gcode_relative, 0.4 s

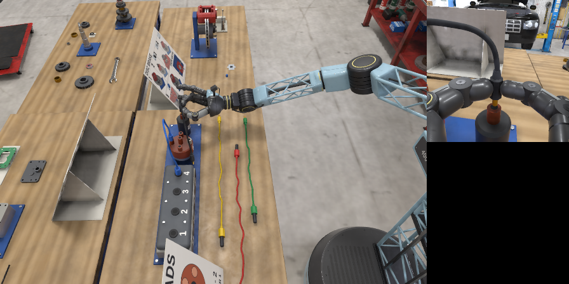R 937 -439 1014, 99 17 1, 17 -99 1, 8, tips 0 -18 159, 30 95 176, 0 13 161, -30 94 177. Camera 721 516 1928, 6 -64 -77, -100 -6 -3

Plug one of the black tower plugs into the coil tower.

G91 G1 X0.4 Y0.7 Z-5.3 A0.0 B0.0 C0.0 S0.0
